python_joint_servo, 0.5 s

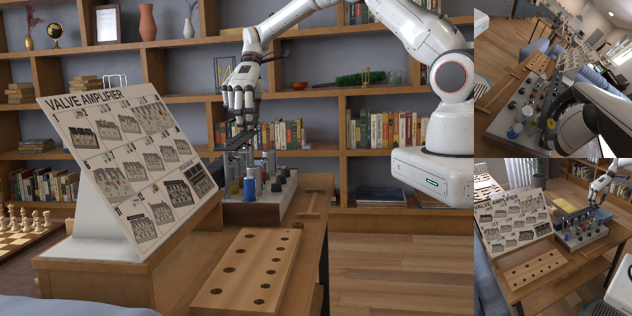R joints 54 40 71 1 104 -155, 502 -405 993, 1 -1 -100, 49 87 0, 36, tips 21 38 176, 34 95 178, 9 95 178, -14 57 94, -30 55 84. Torso joints 533. Base. Camera 699 1028 1178, -10 -98 -20, -99 12 -6
arm.servo_j([0.934, 0.705, 1.234, 0.021, 1.811, -2.700])
arm.gripper.move(0.036)
arm.move_thumb(0.021, 0.038, 0.176)
arm.move_index(0.034, 0.095, 0.178)
arm.move_middle(0.009, 0.095, 0.178)
arm.move_ring(-0.014, 0.057, 0.094)
arm.move_little(-0.030, 0.055, 0.084)
torso.move(0.533)
base.move(0.000, 0.000, 0.000)

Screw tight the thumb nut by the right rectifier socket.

arm.servo_j([0.929, 0.734, 1.190, -0.020, 1.869, -2.733])
arm.gripper.move(0.037)
arm.move_thumb(0.021, 0.037, 0.177)
